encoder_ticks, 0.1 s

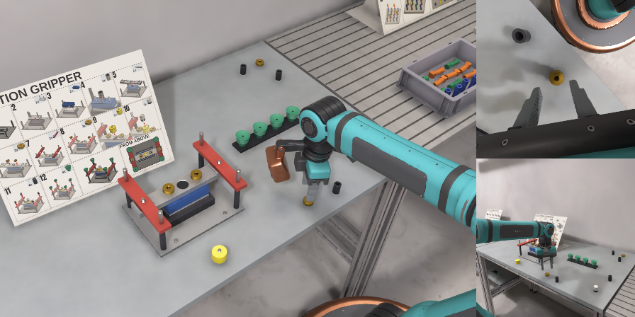R joints -1 -27 128 0 78 -57, 384 7 55, 1 0 -100, -85 52 0, 44. Base. Camera -172 696 1031, 54 -45 -72, -60 -80 4
2035,1746,3503,2050,2939,1396,44,0,0,2048

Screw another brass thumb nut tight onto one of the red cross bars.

2044,1741,3512,2049,2936,1369,44,0,0,2048
